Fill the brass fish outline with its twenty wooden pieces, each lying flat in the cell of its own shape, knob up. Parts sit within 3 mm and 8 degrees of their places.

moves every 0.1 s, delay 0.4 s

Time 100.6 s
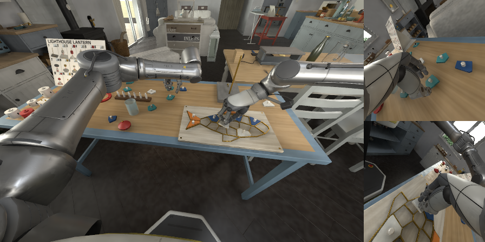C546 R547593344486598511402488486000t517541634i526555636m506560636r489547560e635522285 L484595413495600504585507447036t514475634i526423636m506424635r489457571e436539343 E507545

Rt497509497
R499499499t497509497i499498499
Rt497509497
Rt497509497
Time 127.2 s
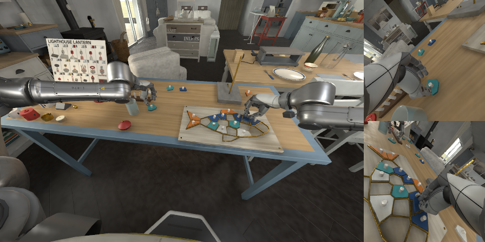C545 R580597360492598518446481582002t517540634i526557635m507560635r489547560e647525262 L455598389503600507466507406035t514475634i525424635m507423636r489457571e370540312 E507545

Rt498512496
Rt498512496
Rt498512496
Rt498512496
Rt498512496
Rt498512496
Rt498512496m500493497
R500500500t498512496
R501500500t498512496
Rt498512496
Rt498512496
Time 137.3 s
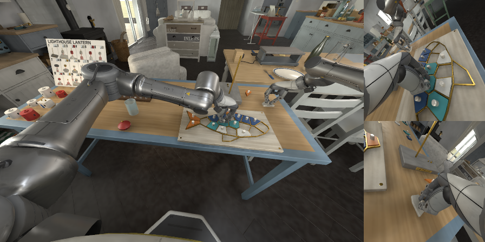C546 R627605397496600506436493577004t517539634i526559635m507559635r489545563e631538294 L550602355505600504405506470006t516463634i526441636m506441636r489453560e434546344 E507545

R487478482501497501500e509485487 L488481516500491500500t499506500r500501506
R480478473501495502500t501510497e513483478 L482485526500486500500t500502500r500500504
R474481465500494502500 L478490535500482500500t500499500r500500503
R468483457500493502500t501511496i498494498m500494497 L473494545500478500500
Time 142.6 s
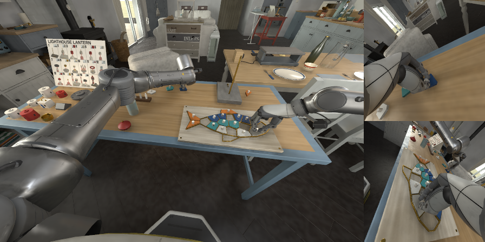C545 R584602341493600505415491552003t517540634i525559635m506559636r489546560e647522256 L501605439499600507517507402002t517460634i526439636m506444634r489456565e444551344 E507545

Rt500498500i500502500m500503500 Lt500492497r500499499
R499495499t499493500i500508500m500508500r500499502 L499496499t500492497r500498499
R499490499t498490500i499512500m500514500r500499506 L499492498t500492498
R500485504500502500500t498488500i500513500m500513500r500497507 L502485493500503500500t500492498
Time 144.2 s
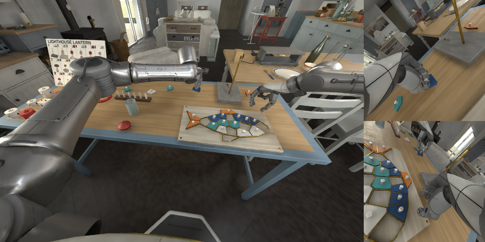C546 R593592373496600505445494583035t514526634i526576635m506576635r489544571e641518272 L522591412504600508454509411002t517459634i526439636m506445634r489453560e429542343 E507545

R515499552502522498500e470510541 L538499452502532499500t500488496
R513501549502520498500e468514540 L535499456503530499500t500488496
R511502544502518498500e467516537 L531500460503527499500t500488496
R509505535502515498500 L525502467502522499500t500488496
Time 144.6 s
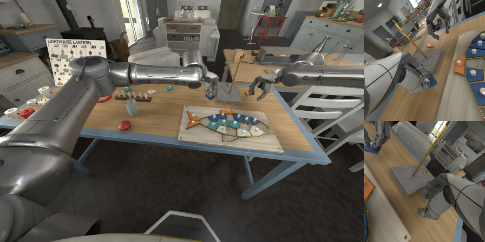C546 R601592399498600505479495598035t514526634i526576635m506576635r489544571e629520291 L541591389510599509415513449001t517459634i526439636m507445634r489453560e431541343 E507545

R507508526502512499500 L519503474502517499500t500488496
R504511518502508499500 L512507482501511499500t500488496
R502513511501505499500 L506510488500506499500t500488496
R501511505 L502511494500503500500t500488496i498510497
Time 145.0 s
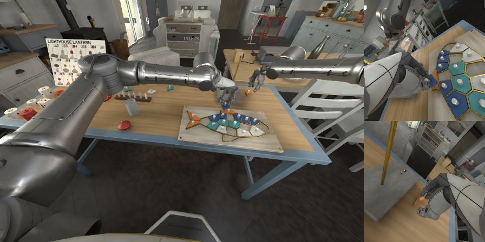C546 R606593417500600506504494600035t514526634i526576635m506576635r489544571e619524303 L554591373513599509402514485001t517459634i526439636m507445634r489453560e437540344 E507545

R499507501501501499500 L500510497t500488496
R499503498 L500507498t500488496i497510496
L499504499t500488496i497509496
R499499498 Lt500488496
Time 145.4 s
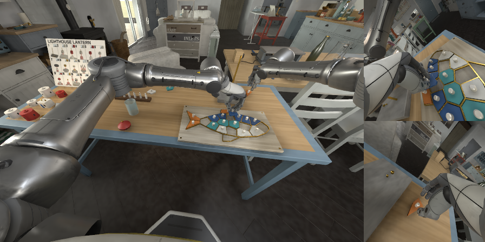C546 R609597426502600506517493598035t514526634i526576635m506576635r489544571e612530310 L560594365516598508401516503001t517459634i526439636m507445634r489453560e442542344 E507545

R499499499 Lt500488496
L499499499t500488496
Lt500488496
Lt500488496
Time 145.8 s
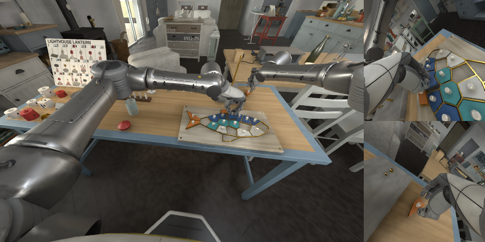C546 R609600427502600507518493598035t514526634i526576635m506576635r489544571e612531311 L561597365515599508401515504001t517459634i526439636m507445634r489453560e443545344 E507545

Lt500488496
L499499499500501500500t500488496
L499500500500504501500t500488496
L499501501499508503500t500488496
L499501500499508503500t500488496m500502499
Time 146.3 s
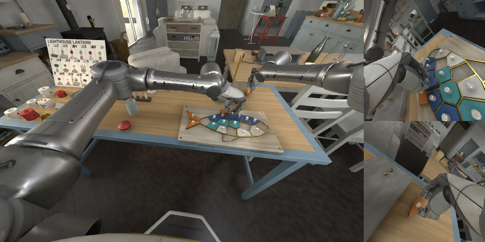C546 R609600427502600507518493598035t514526634i526576635m506576635r489544571e612532311 L561598365515598508401515504001t517459634i526439636m507445634r489453560e443545344 E507545

L499501498t500488496
L498503498t499488496
L498504499t499488496e502502501
L499503499t499488496
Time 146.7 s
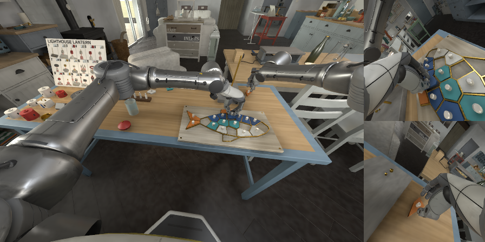C546 R609600427502600507518493598035t514526634i526576635m506576635r489544571e612532311 L561598365513599506401513511001t517459634i526439636m507445634r489453560e444545344 E507545

L498501498t499488496
L497501497t499488496
L497500497t499488496
L498500498499500502500t499488496
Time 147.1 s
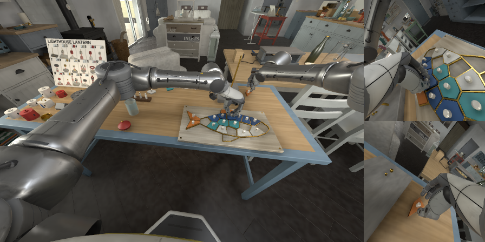C546 R609600427502600507518493598035t514526634i526576635m506576635r489544571e612532311 L560600365513599505402512513001t517459634i526439636m507445634r489453560e445545344 E507545

L500501500496500504500t499488496
L501502501494500506500t499488496i497510496
L501502501494500506500t499489496
L501501500t499489496
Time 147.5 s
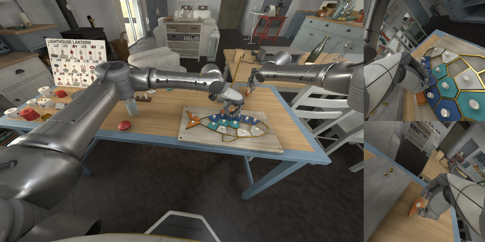C546 R609600427502600507518493598035t514526634i526576635m506576635r489544571e612532311 L560601365512599505402512513001t517459634i526439636m507445634r489453560e445545344 E507545

L500500499499500501500t499488496
Lt499488496
Lt499488496
Lt499488496
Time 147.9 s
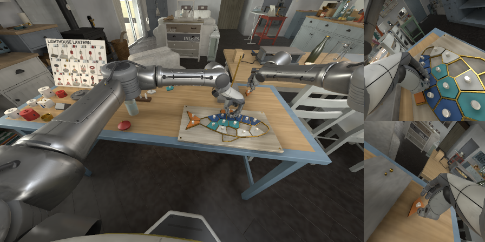C546 R609600427502600507518493598035t514526634i526576635m506576635r489544571e611532311 L560602365505600497401505513001t517459634i526439636m507445634r489453560e450545343 E507545

Lt499488496
Lt499493498i499506498m500501500
L498498499t500499500i500501500m500501500
Lt500501500i500499500m500499500
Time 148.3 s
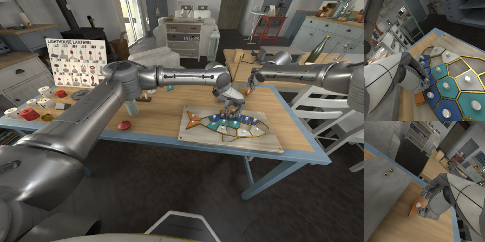C546 R609600427502600507518493598035t514526634i526576635m506576635r489544571e612532311 L560602365504600497401505512001t517459634i526439636m507445634r489453560e451545343 E507545

hold
Lt500501500i499499500m500498500
L499498498t500501500m500498500
L499496498t499504499i500496499m500495500
L499493499t498509500i500493499m500486501r500502504
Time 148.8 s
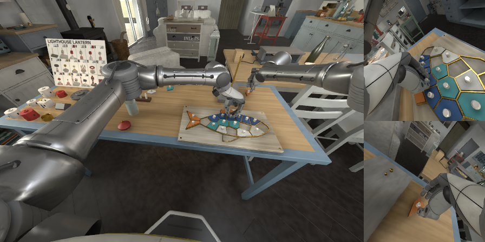C546 R609600427502600507518493598035t514526634i526576635m506576635r489544571e612532311 L560602365504600497401505512004t517461634i526437636m507445634r489453560e451545343 E507545

L497488501500498500500t498513500i500488499m500479501r500501505
L492483505500495501500t498512501i500489500r500501506
L485481511500490501500t499507500i500494500m500492500r500501506e488485500
L477485519500484500500t500502500e482483501
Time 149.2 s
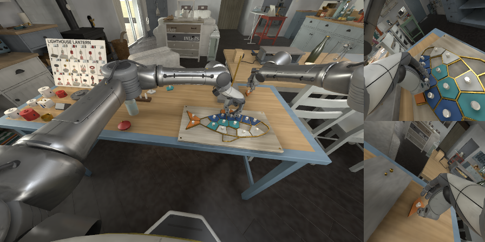C546 R609600427502600507518493598035t514526634i526576635m506576635r489544571e612532311 L560600365504600497401505512012t516464633i526434635m507439634r489453561e451544343 E507545

L470491526500478501500r500502504
L464494532501473501500
L460496535501470501500r500501502
L458498537501469501500
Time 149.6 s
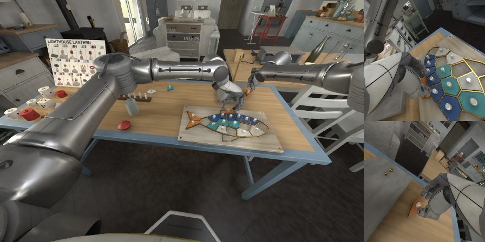C546 R609600427502600507518493598035t514526634i526576635m506576635r489544571e611532311 L554594370504600498400504497036t514475634i526423635m507423635r489455569e445538343 E507545

L458499537501468501500
L458500536501468501500
L458500537501468501500e487500498
L459500537502469501500e493500499
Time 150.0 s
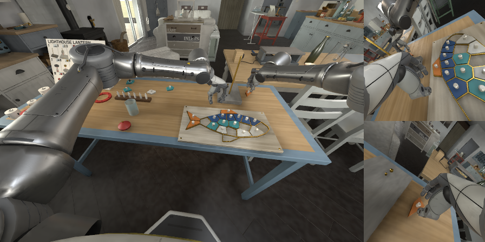C546 R609600427502600507518493598035t514526634i526576635m506576635r489544571e612532311 L541593383503600499408502461035t514475634i526424635m507424635r489457571e435533343 E507545

L460500536502469501500e495501499
L459499537502468501500
L459499538502468501500
L459499538502469501500
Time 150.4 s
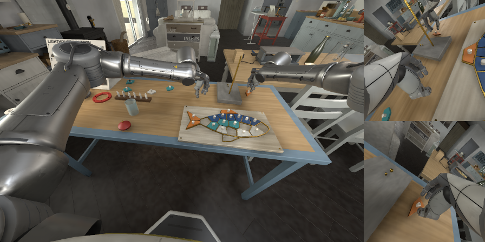C546 R609600427502600507518493598035t514526634i526576635m506576635r489544571e612532311 L521593402501600501441502420035t514475634i526424635m507424635r489457571e425532341 E507545

L459499537502468501500
L459499537502468501500e519505504
L461500535502470501500e523505504
L464502532502472500500
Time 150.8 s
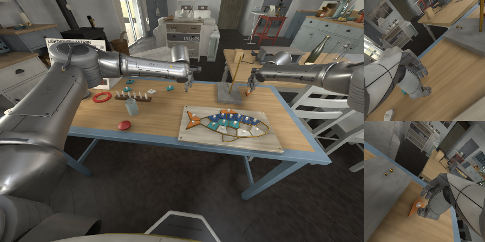C546 R609600427502600507518493598035t514526634i526576635m506576635r489544571e612532311 L503592419500600504484504401035t514475634i526424635m507424635r489457571e424533341 E507545

L469505527502476500500
L475508521502481501500
L483510514502486501500
L489512508501491501500
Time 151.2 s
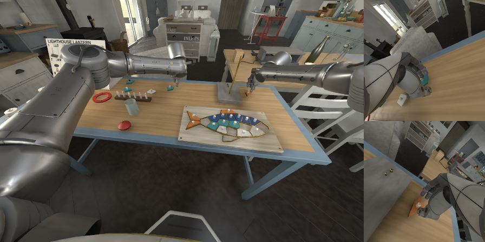C546 R609600427502600507518493598035t514526634i526576635m506576635r489544571e612532311 L487593434498600505528505404035t514475634i526424635m507424635r489457571e431535343 E507545

L494513503501495501500
L497510500
L499506499
L499502498
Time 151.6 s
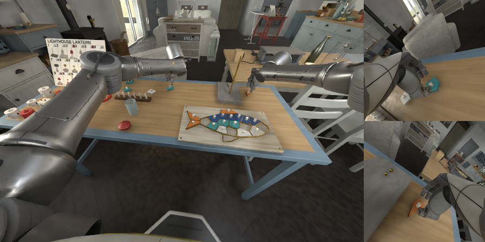C546 R609600427502600507518493598035t514526634i526576635m506576635r489544571e612531311 L479597442497600506549507413035t514475634i526424635m507424635r489457571e438540343 E507545

hold
hold
hold
hold
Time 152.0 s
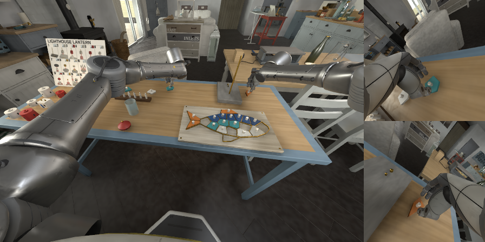C546 R609600427502600507518493598035t514526634i526576635m506576635r489544571e612531311 L478600442496600507550508414035t514475634i526424635m507424635r489457571e439542344 E507545

hold
hold
L500499498
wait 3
L499505499t500498500i500502500m500502500
L499511499t501496500i500504500m500504500
L499512499i500504500
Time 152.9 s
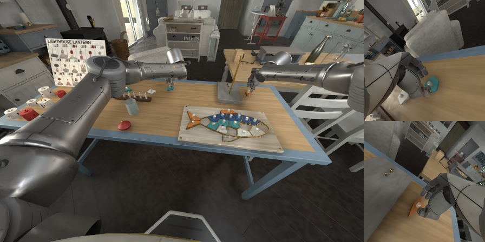C546 R609600427502600507518493598035t514526634i526576635m506576635r489544571e612532311 L478600442496600507550508414035t514475634i526424635m507424635r489457571e439542344 E507545

L498508498t501496500i500504500m500504500
L498504498500500499500t500497500i500504500m500504500
L498502498t500497500i500504500m500504500
Lt500497500i500504500m500504500
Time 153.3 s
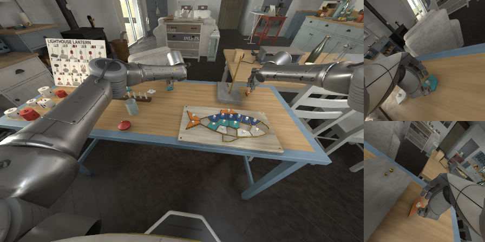C546 R609600427502600507518493598035t514526634i526576635m506576635r489544571e612532311 L478604442496600507550508414029t515472634i526427635m507427635r489457571e440544344 E507545

Lt500502500i500504500m500504500
L500499499i500504500m500504500
Li500504500m500504500
Li500505500m500504500
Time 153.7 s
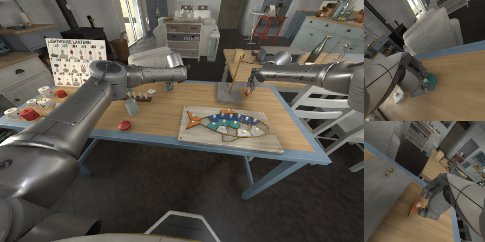C546 R609600427502600507518493598035t514526634i526576635m506576635r489544571e612531311 L478606442497600506550507414021t515468634i526432635m507431635r489457571e439545344 E507545

Li500505500m500504500
Li500505500m500504500
Li500505500m500504500
Li500505500m500504500
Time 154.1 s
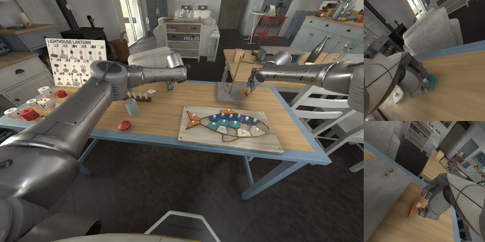C546 R609600427502600507518493598035t514526634i526576635m506576635r489544571e612531311 L478606442497600506550507414019t515471634i526436635m507436635r489457571e439546344 E507545

Li500505500m500505500
Lt500495499i499502499m500501499
Lt501488498i499503498m500502498r500500497
Lt502482496i498504497m500504497
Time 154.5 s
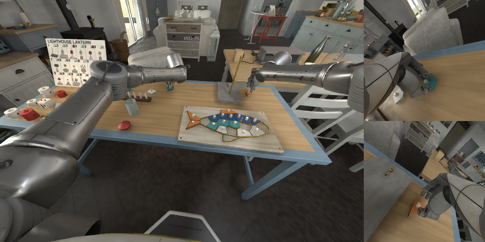C546 R609600427502600507518493598035t514526634i526576635m506576635r489544571e612532311 L478606442497600507550507414014t515471634i526442636m507440635r489457571e439546344 E507545

Lt501484496r500500497
Lt501484496i498507498m499508497r500500497
Lt501484496r500500497
Lt501484496r500500497
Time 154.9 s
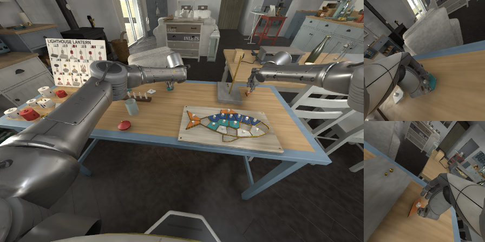C546 R609600427502600507518493598035t514526634i526576635m506576635r489544571e612532311 L478606442497600506550507414012t515470634i526443635m507441635r489457569e439546344 E507545

Lt501484496i499507497m500507497r500500497
L499495498t502484496r500499497
L499491498500501500500t502484496r500499497
L501484495500504501500t502484496e498490499
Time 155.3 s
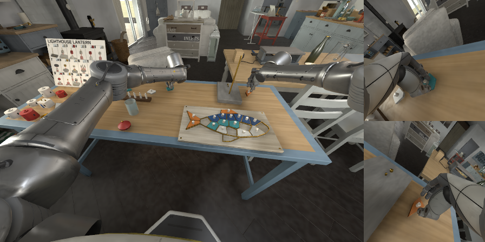C546 R609600427502600507518493598035t514526634i526576635m506576635r489544571e612532311 L478605442497600506550507414011t515470634i525444635m506441635r489457566e439545344 E507545

L504480491499508501500t502484496r500499498e492484498
L507478485499514501500t502484495
L510479480499520501500t502484495r500499499
L513483475498525501500t501484495r499498499
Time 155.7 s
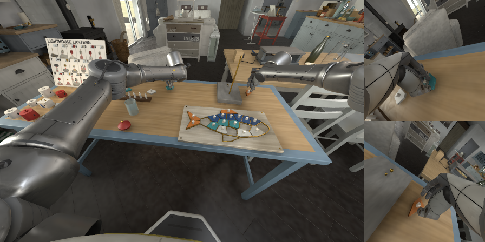C546 R609600427502600507518493598035t514526634i526576635m506576635r489544571e612531310 L478602442497600507548507413010t515470635i526445635m506442635r489456562e438542343 E507545

L515485471497529501500t501484496
L516489469497531501500t501486496i498505498m500506497
L517492469497531501500t500490497m500506497e479492494
L517496470497531501500t500490497i498506498m500507497e484493495
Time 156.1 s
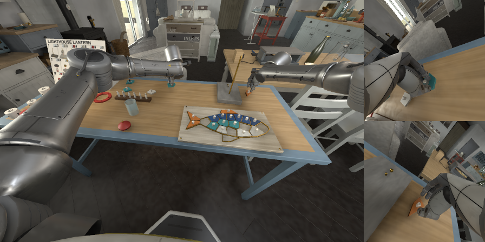C546 R609600427502600507518493598035t514526634i526576635m506576635r489544571e612532311 L483594434496600506522507403006t516466634i525446634m506443635r489454561e427535342 E507545

L517498471497531501500t500490497
L516499470497531501500t500489497i499506498
L517499469496531501500t500489497i499505498
L517499470496532501500t500489497
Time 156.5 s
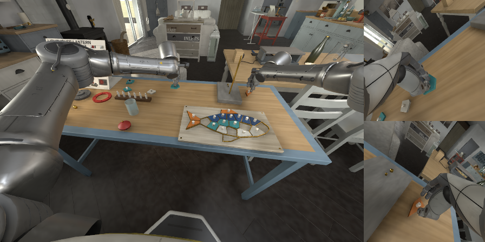C546 R609600427502600507518493598035t514526634i526576635m506576635r489544571e612531311 L489590423495600505482504402003t516464633i525446634m507443635r488453560e418531340 E507545

L517499470497532501500t500489497
L517500470497531500500t500489497e503499501
L517500470496531500500t500489497
L517499470496531500500t500489497
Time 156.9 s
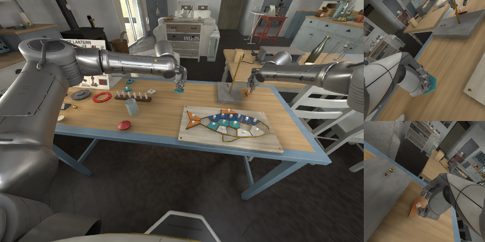C546 R609600427502600507518493598035t514526634i526576635m506576635r489544571e612532311 L497590410494600503440499420003t516464633i525447634m507443635r488453560e412529337 E507545

L517499470496531500500t500489497
L517499470496531501500t500489497
L518499469496531501500t500489497
L518500469496531500500t500489497
